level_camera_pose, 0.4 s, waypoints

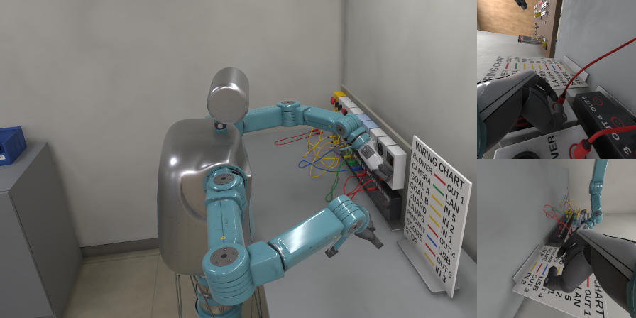R 292 692 901, 67 74 6, -9 0 100, 15, tips 17 26 106, 17 68 108, 6 43 74. L 438 738 1278, 62 79 4, -7 0 100, 2, tips 19 -34 106, 19 -57 106, 7 -45 63. Base. Camera 921, -4 44 90, 100 9 0
R573673475567574506491500600015t500500500i500500500m500500500 L609685570562579504493500600002t500500500i500500500m500500500 B500500500

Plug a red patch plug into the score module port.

Rm500500499 L611685570562578504493500600000t499484491i502513493
